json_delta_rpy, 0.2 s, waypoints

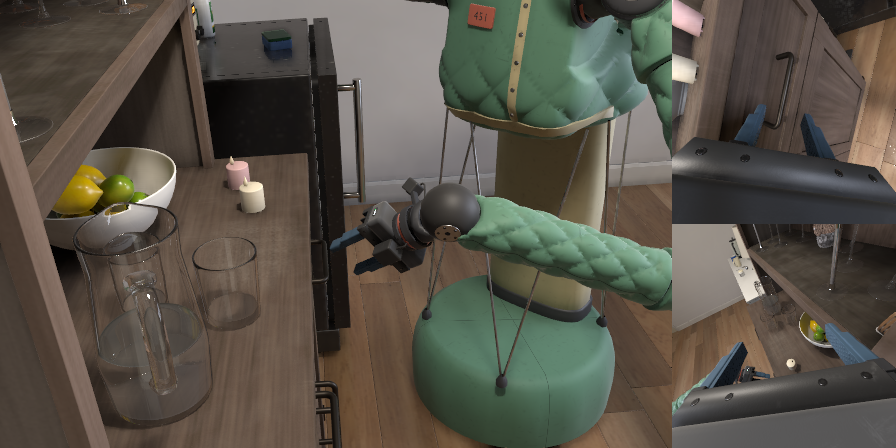R 652 -193 552, 81 40 -44, 43 -90 -3, 110. L 663 33 92, 22 -80 -56, -43 44 -79, 50. Camera 1388 706 707, -63 -61 -49, -67 74 -5

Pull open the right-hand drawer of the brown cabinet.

{"right": {"position": {"x": -0.1, "y": -0.2, "z": 0.0}, "rotation": {"roll": -0.1, "pitch": -0.1, "yaw": 0.0}}, "left": {"position": {"x": 4.5, "y": -17.5, "z": -10.3}, "grip": 0.33}}
